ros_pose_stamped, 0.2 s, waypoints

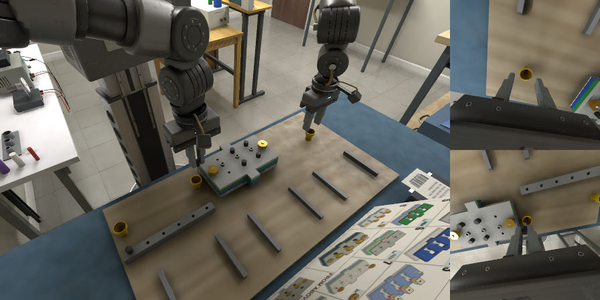R 466 -95 127, 0 0 -100, -15 -99 0, 12. L 549 291 72, 0 0 -100, -13 -99 0, 42. Camera 799 -312 554, -52 48 -71, 68 73 -1
right_pose: {position: {x: 0.4662, y: -0.0949, z: 0.1274}, orientation: {x: -0.997, y: 0.075, z: 0.000, w: 0.000}}
right_gripper: {position: 0.0116}
left_pose: {position: {x: 0.5491, y: 0.2908, z: 0.0721}, orientation: {x: -0.998, y: 0.064, z: 0.002, w: 0.002}}
left_gripper: {position: 0.0423}

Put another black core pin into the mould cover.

right_pose: {position: {x: 0.4503, y: -0.0386, z: 0.1174}, orientation: {x: -0.997, y: 0.072, z: -0.001, w: 0.000}}
right_gripper: {position: 0.0002}
left_pose: {position: {x: 0.5483, y: 0.2917, z: 0.0721}, orientation: {x: -0.998, y: 0.070, z: 0.001, w: 0.001}}
